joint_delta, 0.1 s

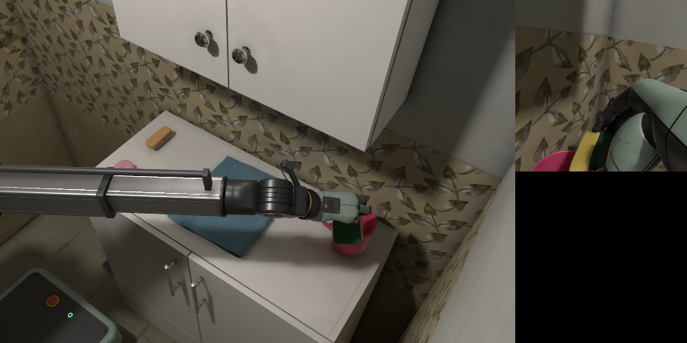R joints 61 95 238 215 26 -38 1, 621 -850 215, 55 -7 -84, 34 -89 30, 43, tips 15 14 125, 24 72 126, 7 73 126, -10 40 65. Torso joints 649. Camera -49 -1029 1098, 55 35 -76, 56 -83 2

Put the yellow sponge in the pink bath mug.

R486494500502455533660485t500506499i500497499m500497499r500500500
